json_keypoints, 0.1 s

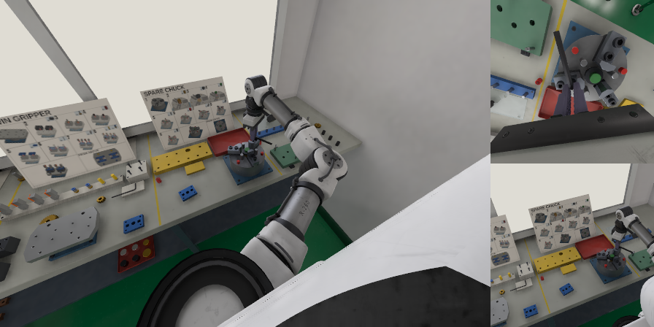R 748 -321 999, 0 0 -100, -57 82 0, 7. Base. Head -26 49. Camera 240 -34 1474, 60 -29 -75, -44 -90 0
{"arm": {"points": [748.5, -321.6, 1118.7, 756.0, -332.6, 998.6, 740.4, -310.2, 998.7]}, "base": [0.0, 0.0, 0.000], "head": [-0.450, 0.848]}

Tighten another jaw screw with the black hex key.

{"arm": {"points": [749.1, -320.9, 1118.7, 752.2, -329.9, 998.7, 745.4, -311.1, 998.7]}, "base": [0.1, 0.0, 0.000]}
